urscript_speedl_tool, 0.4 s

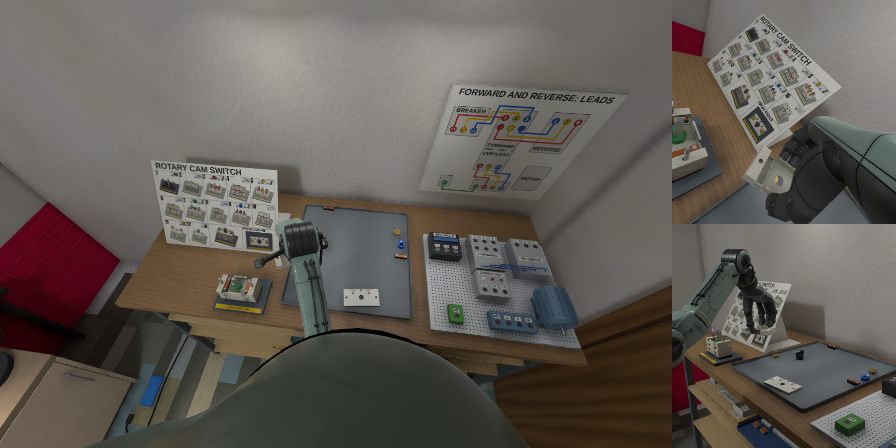R -134 707 436, 0 100 0, -35 0 94, 51, tips 19 21 148, 27 91 150, 5 91 150, -16 85 145. Base. Camera 833, 0 79 61, 100 0 0

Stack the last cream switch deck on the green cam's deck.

speedl(in_tool([0.152, -0.052, -0.041, -0.01, 0.02, 0.63]), a=5)
rq_move(174)
set_thumb([0.000, 0.000, 0.000])
set_index([0.000, 0.000, 0.000])
set_middle([0.000, 0.000, 0.000])
set_ring([0.000, 0.000, 0.000])
set_base([0.000, 0.000, 0.000])
